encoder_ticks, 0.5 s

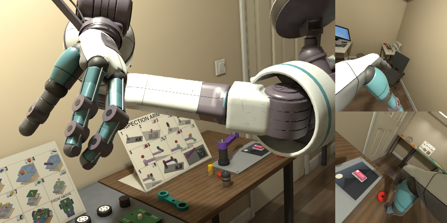R joints 130 64 -129 134 -127 97 -34, 516 -368 60, -2 -1 -100, 31 -95 0, 34, tips 21 20 153, 21 96 154, 8 54 93. L joints 126 34 51 119 -97 -62 40, -50 817 584, -7 71 -70, 99 10 0, 119, tips 21 14 152, 30 -130 154, 6 -130 154. Torso joints 438. Base. Camera -489 946 720, 79 -55 -27, -59 -80 -10
3528,2780,575,3574,607,3157,1659,34,21,20,153,21,96,154,8,54,93,3481,2433,2624,3405,941,1344,2506,119,21,14,152,30,-130,154,6,-130,154,438,0,0,2048

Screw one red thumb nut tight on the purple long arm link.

3502,2799,579,3579,546,3136,1627,34,21,21,153,21,96,154,8,54,93,3482,2433,2622,3405,941,1343,2505,119,21,13,152,30,-130,154,6,-130,154,437,0,0,2048
